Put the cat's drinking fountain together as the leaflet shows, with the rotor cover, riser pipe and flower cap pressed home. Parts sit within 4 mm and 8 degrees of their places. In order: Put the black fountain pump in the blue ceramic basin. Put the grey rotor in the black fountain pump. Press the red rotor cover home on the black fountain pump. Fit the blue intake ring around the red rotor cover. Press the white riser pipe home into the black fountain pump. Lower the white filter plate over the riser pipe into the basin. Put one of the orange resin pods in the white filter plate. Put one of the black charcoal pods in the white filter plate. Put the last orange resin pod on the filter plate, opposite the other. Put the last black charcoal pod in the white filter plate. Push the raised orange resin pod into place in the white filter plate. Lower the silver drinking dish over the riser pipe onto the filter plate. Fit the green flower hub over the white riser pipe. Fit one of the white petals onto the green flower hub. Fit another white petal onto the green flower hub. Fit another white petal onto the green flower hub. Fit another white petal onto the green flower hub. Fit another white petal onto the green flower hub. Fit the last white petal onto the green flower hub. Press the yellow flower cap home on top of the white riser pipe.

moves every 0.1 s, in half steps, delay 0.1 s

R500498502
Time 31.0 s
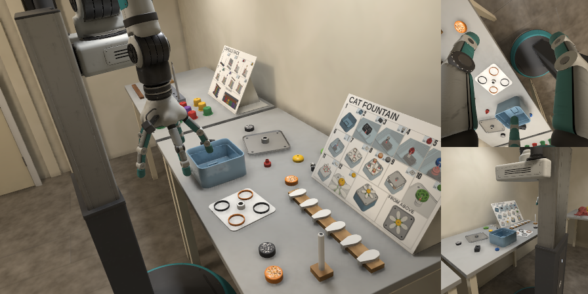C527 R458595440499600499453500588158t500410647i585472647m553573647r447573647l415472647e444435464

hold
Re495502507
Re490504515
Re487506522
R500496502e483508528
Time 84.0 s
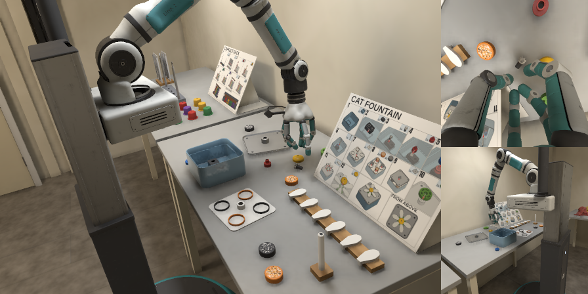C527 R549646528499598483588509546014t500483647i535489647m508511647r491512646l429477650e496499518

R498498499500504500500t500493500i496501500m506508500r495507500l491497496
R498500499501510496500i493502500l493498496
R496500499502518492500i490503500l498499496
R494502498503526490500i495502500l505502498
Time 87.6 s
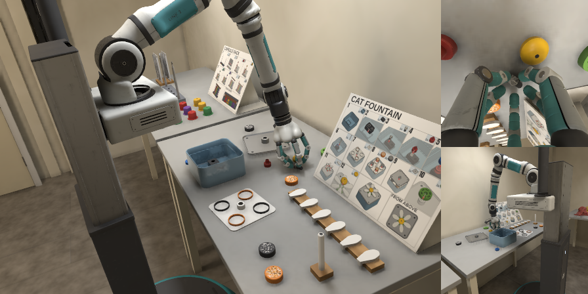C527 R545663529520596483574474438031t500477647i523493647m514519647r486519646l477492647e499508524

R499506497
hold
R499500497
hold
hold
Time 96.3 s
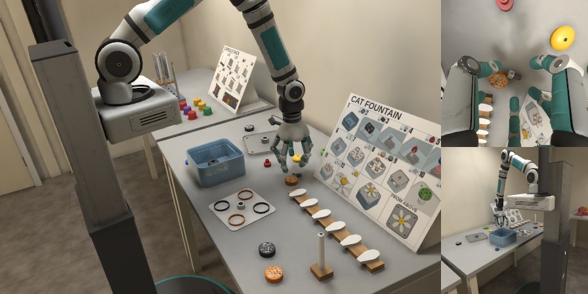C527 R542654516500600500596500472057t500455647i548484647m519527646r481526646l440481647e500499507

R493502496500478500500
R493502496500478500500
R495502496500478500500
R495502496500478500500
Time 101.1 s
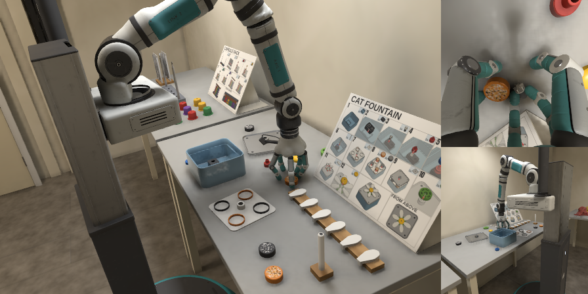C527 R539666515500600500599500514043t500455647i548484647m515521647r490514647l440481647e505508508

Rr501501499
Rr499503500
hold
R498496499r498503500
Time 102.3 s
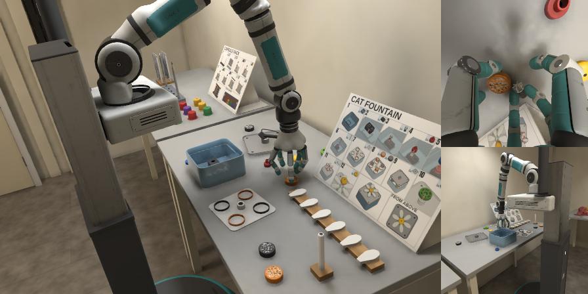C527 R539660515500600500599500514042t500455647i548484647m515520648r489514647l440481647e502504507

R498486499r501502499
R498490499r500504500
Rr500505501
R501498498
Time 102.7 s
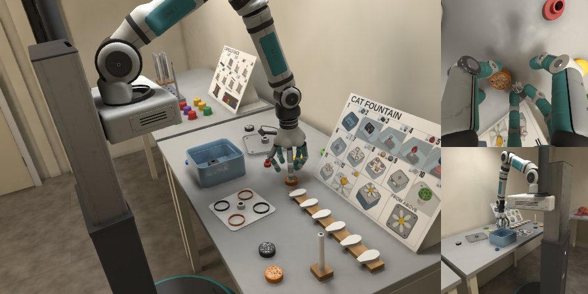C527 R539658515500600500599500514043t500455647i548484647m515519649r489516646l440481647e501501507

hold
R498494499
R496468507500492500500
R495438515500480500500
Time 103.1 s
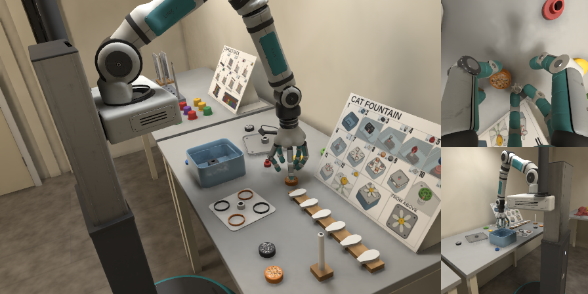C527 R539657515500600500599500514043t500455647i548484647m515519649r488517647l440481647e501501507

R489418528500466500500
R485414539501454498500
R483440545501450498500
R483470545500448500500
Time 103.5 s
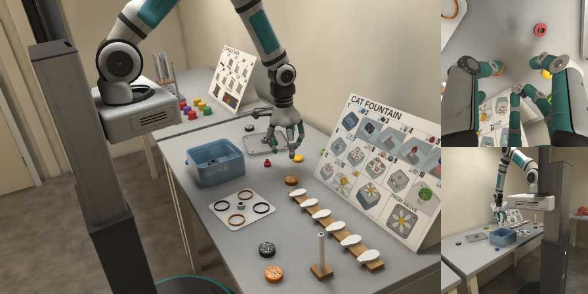C527 R537640522501600500591499541044t500455647i548484647m515519649r488517647l440481647e492489508

R485484546498448499500
R485486546499448497500
R483484545501448496500
R481484544501448496500
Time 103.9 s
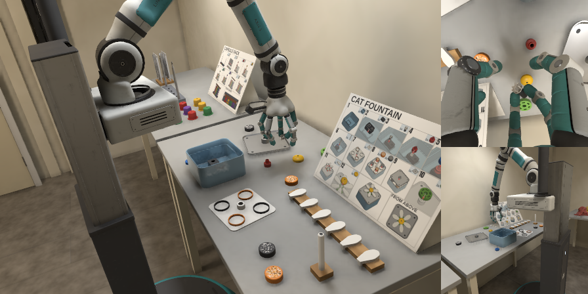C527 R534637533503600500568499574043t500455647i548484647m515519649r489517647l440481647e487485514

R483484545501450498500
R483484545499450497500
R483484545499448496500
R483484545501448496500
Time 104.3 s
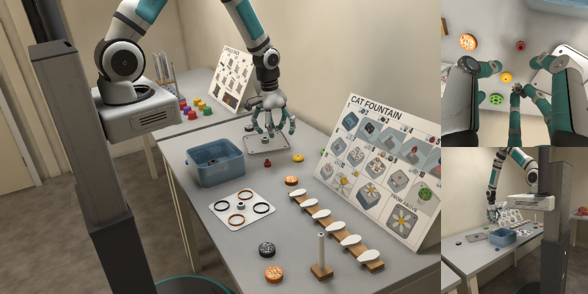C527 R530633543505600501534498594043t500455647i548484647m515519649r489517647l440481647e482483518

R483484545501448498500
R483484545501450498500
R485484546501450498500
R485484546499448496500
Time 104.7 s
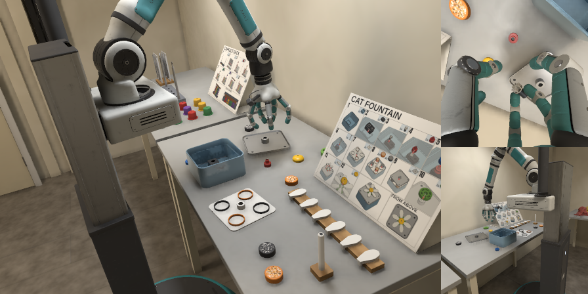C527 R526630555506600503491497600043t500455647i548484647m515519649r489517647l440481647e477481523

R483488547497450491500
R482494549497452484500
R482500549496456480500
R483502545495460477500
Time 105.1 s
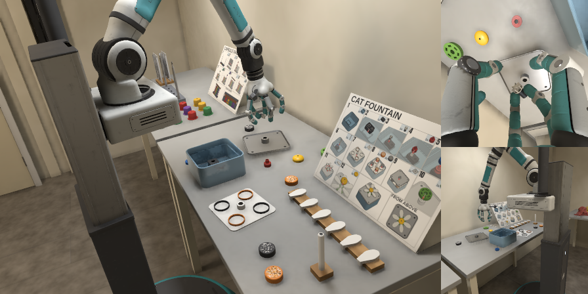C527 R523629566516599504456504589043t500455647i548484647m515519649r489517647l440481647e472480529

R483502541497466478500
R486502536498470480500
R488502532497472482500
R488502532495472482500
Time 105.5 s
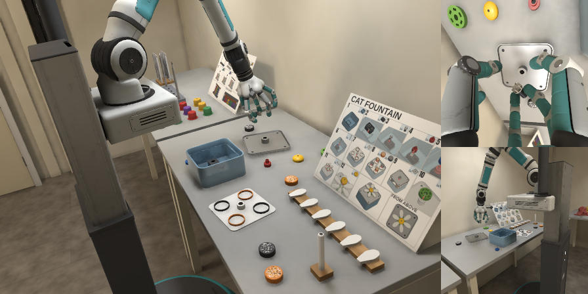C527 R521629575529595506437515576043t500455647i548484647m515519649r489518647l440481647e468481534

R488502532497472482500
R488502532497472482500
R488502532497472482500
R488502536496468480500
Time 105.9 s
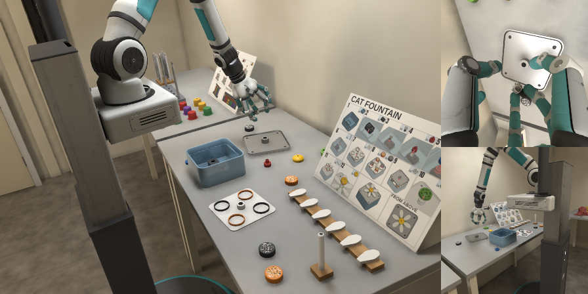C527 R519630581539592510426524563043t500455647i548484647m515519649r489518647l440481647e465482538

R488504538495466477500
R484504543495462475500
R484504549496458473500
R483504551496456473500
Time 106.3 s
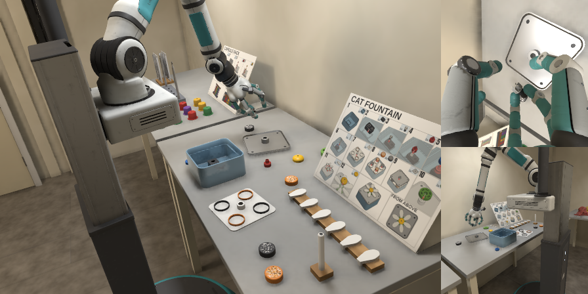C527 R516632593551583520417542536043t500455647i548484647m515518648r489518647l440481647e461486546

R481504553494456473500
R482506551495456471500
R482506551495458469500
R483510547495466465500
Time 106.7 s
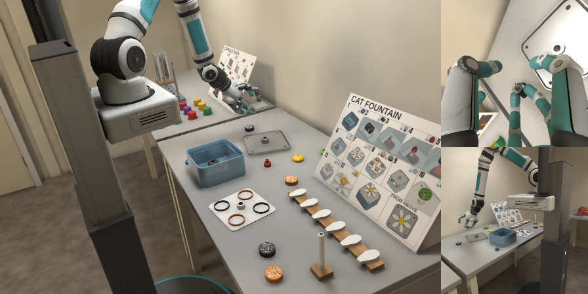C527 R512633605559573535421561507043t500455647i548484647m515518648r489518647l440481647e459491553

R481514544496472459500
R482520543496478453500
R482520543497482451500
R483520539498484453500
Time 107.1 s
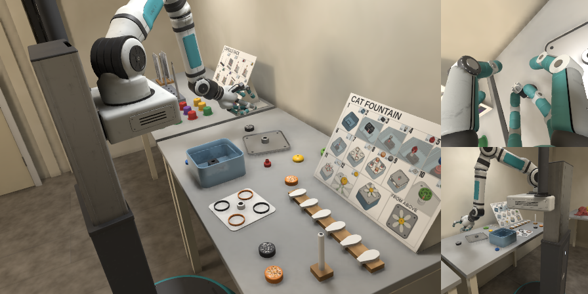C527 R509636614572555543442581493043t500456647i548484647m515518648r489518647l440481647e455501561

R485520533498484455500
R489526528497486463500
R491536522498490472500
R494542513502494482500
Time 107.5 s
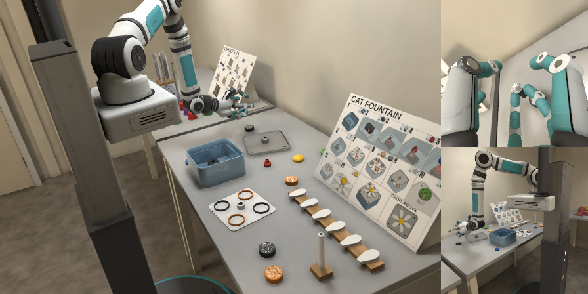C527 R506642623580531551472595485043t500456647i548484647m515518648r489518647l440481647e451522573

R497542503501496490500
R499536497
R499528496
R499514497
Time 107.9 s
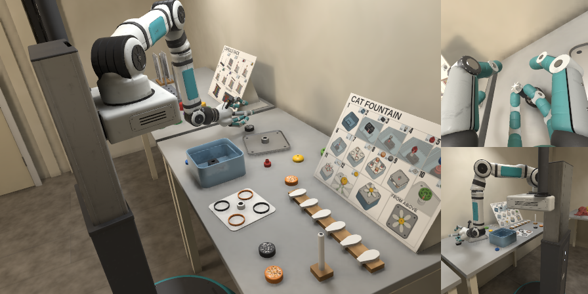C527 R506650624581527552477596485043t500456647i548484647m515518648r489518647l440481647e451531574

hold
R501498498
hold
hold
hold
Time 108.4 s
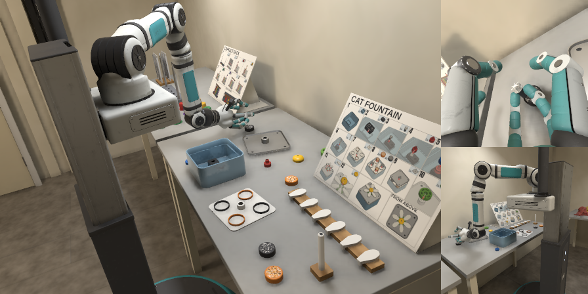C527 R506651624581528552477596485043t500456647i548484647m515518648r489518647l440481647e451534575

hold
R499496496
hold
R501496498
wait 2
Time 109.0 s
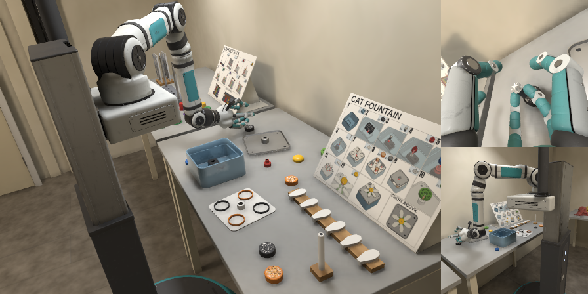C527 R506651624581528552477596485043t500456647i548484647m515518648r489518647l440481647e451533575

R501502498
R503508497
R505514497
R505516497
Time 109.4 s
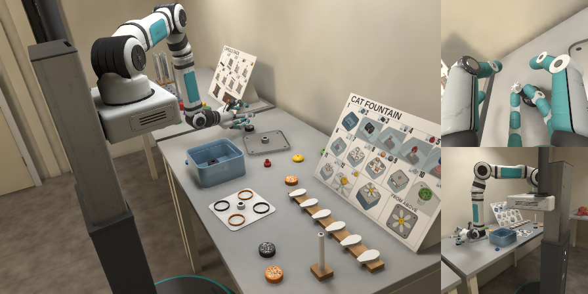C527 R507653624581528552477596485043t500456647i548484647m515518648r489518647l440481647e452535575

R505516497
R505514497
R503512497
R501510498
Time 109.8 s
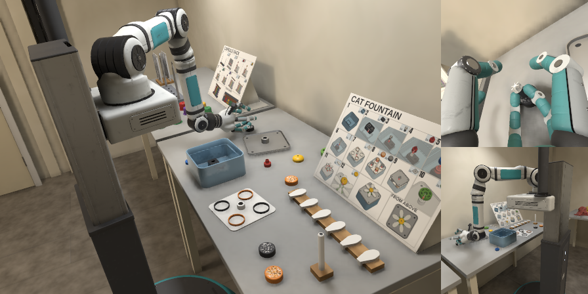C527 R508657624581528552477596485043t500456647i548484647m515518648r489518647l440481647e453538575

R499506497
R499504497
R499502497
R499502497
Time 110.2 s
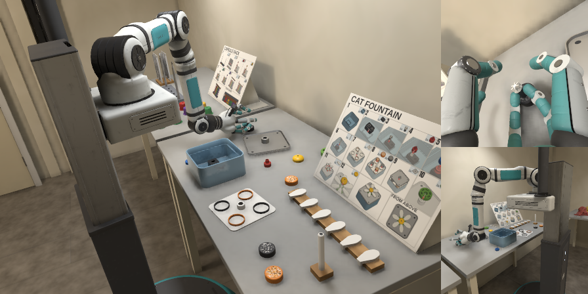C527 R508658624581528552477596485043t500456647i548484647m515518648r489518647l440481647e453541575

hold
hold
hold
Rt500504500i497501500m497498499r500498500l503501500
Rt500507500i493502500l507502500
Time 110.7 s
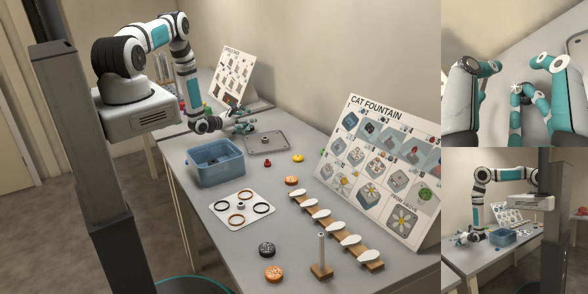C527 R508659624581528552477596485043t500456647i548484647m515518648r489518647l440481647e453541575

Rt500510500i490503500l509503500
Rt500511500i489504500l511503500
Rt500505500i489504500m498499499r501500499l511503500
Rt500505500i489504500l511503500
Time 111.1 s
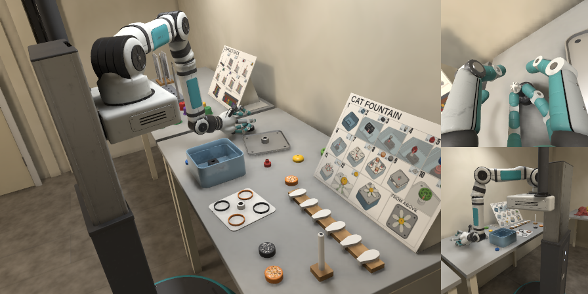C527 R508659624581528552477596485033t500468647i538488647m513516648r487516647l450484647e453541575

Ri495502500l511504500
Ri495501500l511504500
Ri497501500l511504500
Rt500501500i499500500m497499499r501499500l505502500
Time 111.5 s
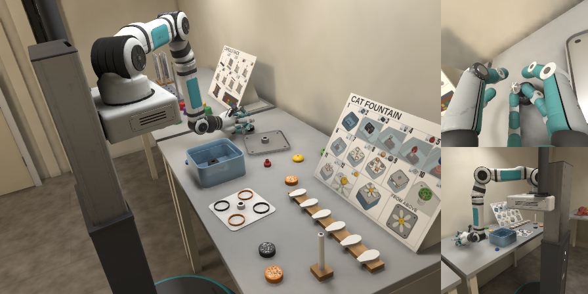C527 R508659624581528552477596485031t500471647i530490647m513516647r487516647l462488647e453541575

R499496497t500500499i499500500m505509499r495508500l507502500
R499494497t500499500m506511499r494510500
R499494497t500499500m506511499r494510499
R501494498m502504500r498503500
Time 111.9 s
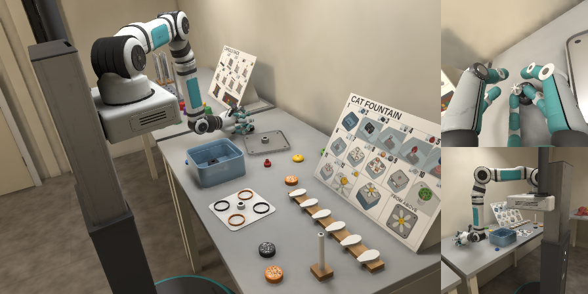C527 R508658624581528552477596485041t500471646i528491647m517522646r483523647l470490647e453540575

Rm501502501
Rr501498500
R499498497m500501501
hold
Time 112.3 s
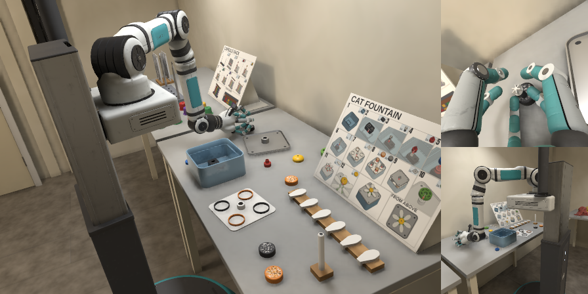C527 R508658624581528552477596485044t500470646i528491647m518524646r482524646l472491647e453540575

hold
R496498494
R492496491m499501501
R489496490
R485492489m499500500
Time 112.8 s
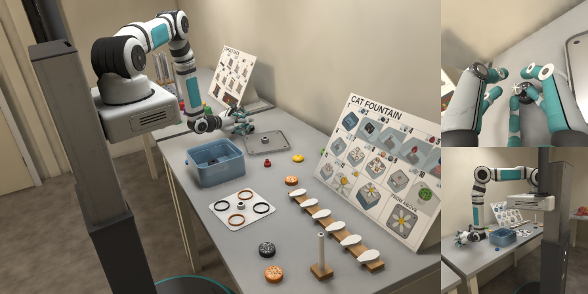C527 R507658623581528552477596485044t500470646i528491647m518525647r482524646l472491647e452540575

R474480483498500506500m500499499
R468462477500502513500
R475440481502508526500m500499500
R485432489503512537500
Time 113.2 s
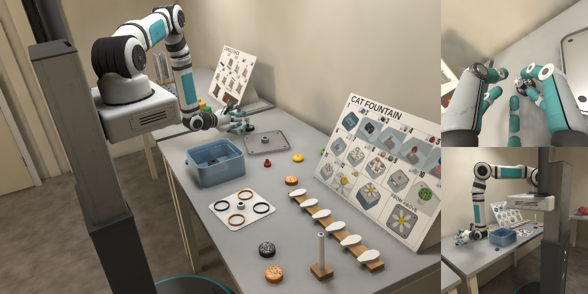C527 R501652619579533551470594485043t500470646i528491647m517524646r482524646l472491647e449527574

R497448497505516542500
R506472502507520542500
R509482505508522540500
R509484505509522538500
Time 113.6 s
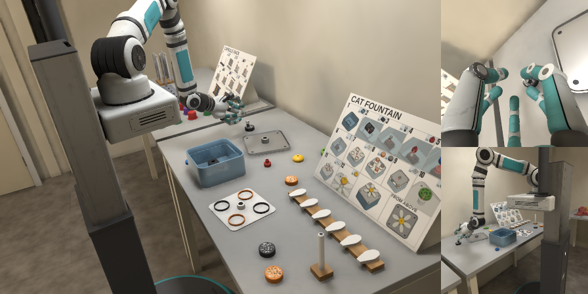C527 R501644619571554544441581495043t500470647i528491647m517524647r482524646l472491647e450509568

R507486504509522538500
R509486505508522540500
R509484505510522541500
R509484505510522539500
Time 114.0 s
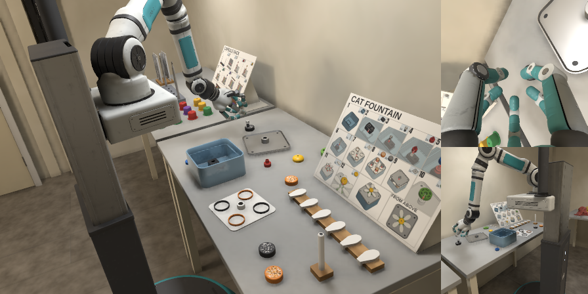C527 R502642620561569537423563510043t500470647i528491647m517524647r482524646l472491647e452503564

R510486503509520538500
R510488501509520538500
R510488503507520532500
R506492502503518524500
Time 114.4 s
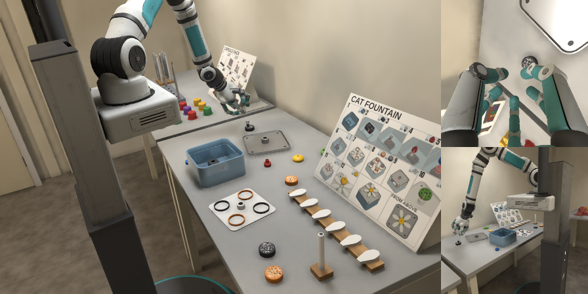C527 R504640621545583534411537527043t500470647i528491647m517524647r482524646l472491647e457497558

R506494502501516521500
R506496500501516517500
R504498499498516512500
R501500498497516510500
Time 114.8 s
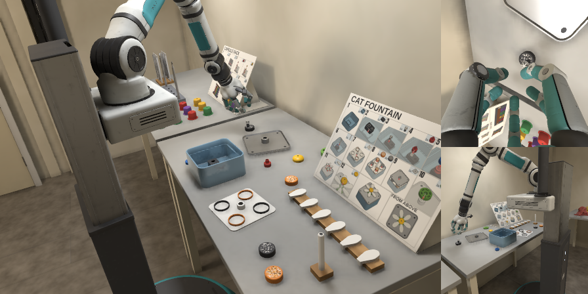C527 R505639623535588531411522539043t500470647i528491647m517524647r482524646l472491647e459496556

R501500498497514510500
R503500499497514510500
R504500499497518510500
R503500499496522513500
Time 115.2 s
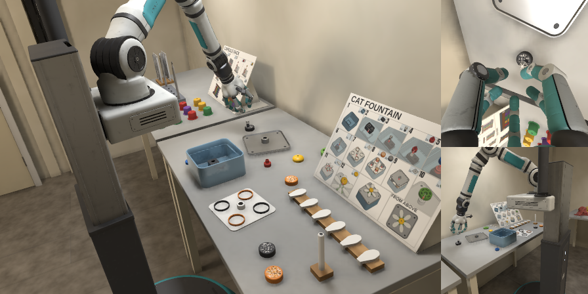C527 R506639623531592524415516550043t500470647i528491647m517524647r482524646l472491647e460497557

R502500501495526515500
R504500501494530517500
R508500502493534521500
R509500505493536523500
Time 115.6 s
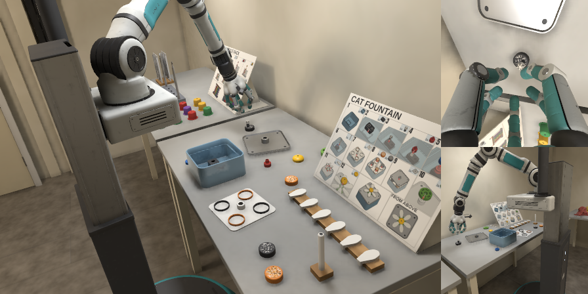C527 R507640623526595516424510564043t500470647i528491647m517524647r482524646l472491647e461500558

R507502504492538525500
R507500504495536523500
R506500502496532520500
R504500499495526515500
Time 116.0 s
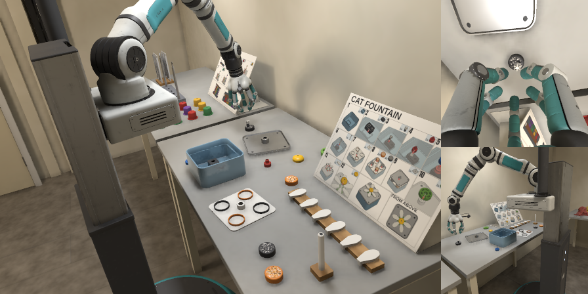C527 R508641625511599505443502582043t500470647i528491647m517524647r482524646l472491647e466505559

R504500499496520511500
R504500499497516510500
R503500499498512508500
R503498499499506504500
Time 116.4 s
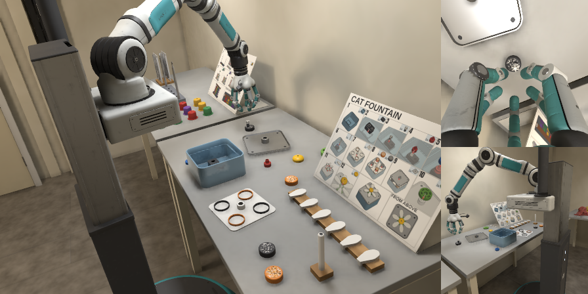C527 R509641625502600501458500591043t500470647i528491647m517524647r482524646l472491647e468510560

R501498498499502502500
hold
hold
hold
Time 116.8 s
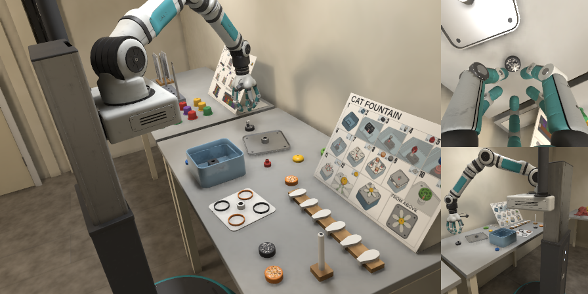C527 R510641625500600500461500592043t500470647i528491647m517524647r482524646l472491647e469511560

Rt500492503i512496503m505507503r495507503l488496503
Rt500472506i538488505m515520505r486519505l465489505
Rt500457505i563480496m526535504r475535504l439480497
Rt500455498i565479484m525534500r475535500l435479484
Rt500469495i542486483m517524497r480528496l456486483
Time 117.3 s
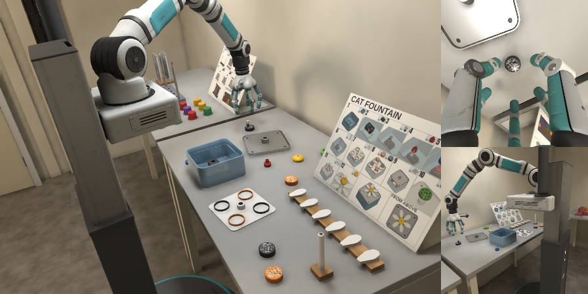C527 R510641625500600500461500592108t500435653i575475650m536549653r464549652l426476651e469511560

Rt500482494i520493488m513518494r487518494l478493487
Rt500492497i512496491r493510496l488496491
Rt500495498i510497492l491497492
Rl493498494
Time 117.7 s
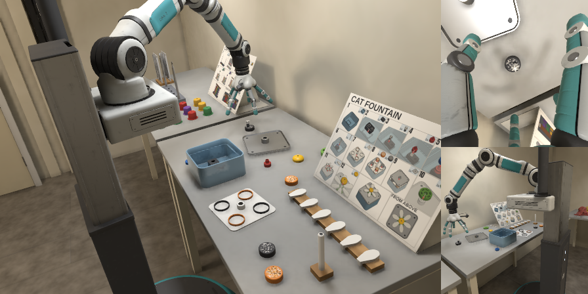C527 R510641625500600500460500592158t500411647i608464633m552571647r448571647l392465634e469511560

hold
R499500497t500506500i501500499m499498500r501498500
R497510495t500510501m497495500r503495500
R497518495500502500500t500512500m495493500r505493500
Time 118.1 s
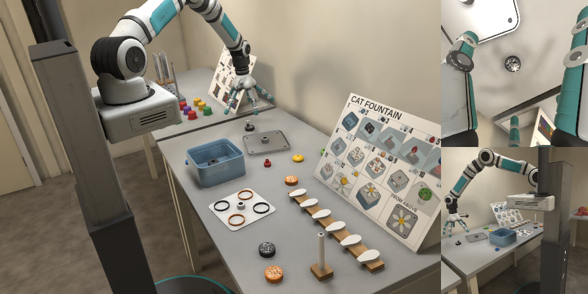C527 R509642625500600500460500592158t500410646i613463629m552572647r448572647l387463629e469511560

R497520495t500510500m494492500r506492500
R499518496t500508500m494492500r506492500
R499516496t500506500m494492500r506492500
R499514497t500504500m494492500r506491500
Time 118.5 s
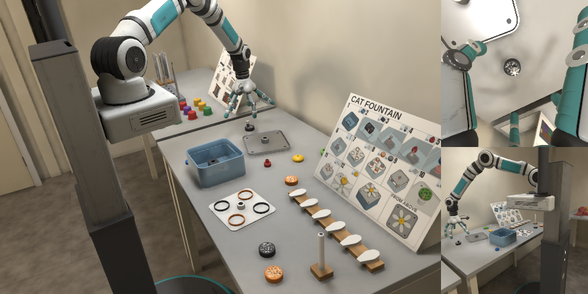C527 R509647624500600500461500592134t500426647i613463629m544561647r456561647l387463629e470514561

R497514497t500505500m494491500r507491500
R497514495t500506500m494491500r507491500
R497512495t500507500m493491500r507491500
R499510496t500508500m493491500r507491500
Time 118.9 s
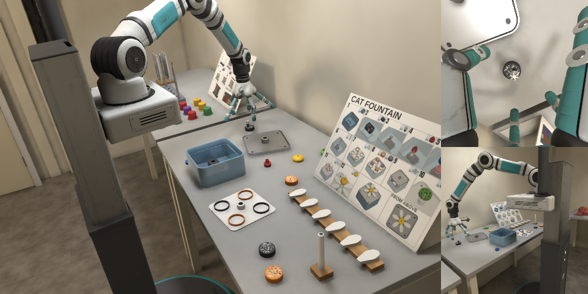C527 R509650624500600500461500592112t500432647i613463629m537551647r464550647l387463629e470517562

R499510497t500508500m493491500r507491500
R499510497t500508500m493491500r507491500
R499508497t500508500m493491500r507490500
R499506497t500508500m493490500r507490500
